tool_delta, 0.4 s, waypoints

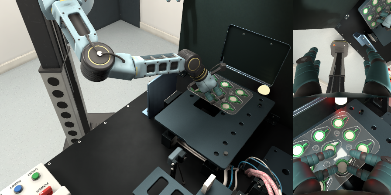R 272 640 668, 61 79 7, 12 0 -99, 29, tips 19 -23 109, 19 23 109, -19 17 104, -19 -16 103. L 95 343 942, 0 100 0, 3 0 -100, 112, tips 19 66 131, 19 -66 131, -19 -66 131, -19 66 131. Camera 786, -1 70 72, 100 1 0

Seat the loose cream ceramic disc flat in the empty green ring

R506500492500500500501t500500500i500500500m500506505r500494505 L500500500500500500500
